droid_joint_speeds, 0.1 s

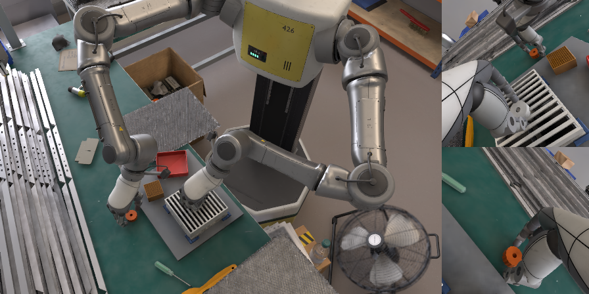R joints 87 45 -102 85 -123 48 -100, 706 -140 18, 0 0 -100, 100 -3 0, 26, tips 14 21 134, 16 80 136, 7 47 80, -11 44 72. L joints 63 41 -75 121 36 -75 72, 591 15 76, -1 1 -100, -91 41 1, 16, tips 15 -27 134, 16 -72 135, 7 -48 68, -11 -47 60. Torso joints 660. Base. Camera 977 303 1026, -51 -28 -82, -51 86 2

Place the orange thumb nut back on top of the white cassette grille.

[0.00, 0.00, 0.00, 0.00, 0.00, 0.00, 0.00, 0.75, 0.000, 0.000, 0.000, 0.000, 0.000, 0.000, 0.000, 0.000, 0.000, 0.000, 0.000, 0.000, -0.04, -0.02, -0.02, -0.03, -0.05, 0.02, 0.00, 0.99, 0.000, -0.009, 0.000, 0.000, 0.000, 0.000, 0.000, 0.000, 0.000, 0.000, 0.000, 0.000, 0.000, 0.000, 0.000, 0.00]
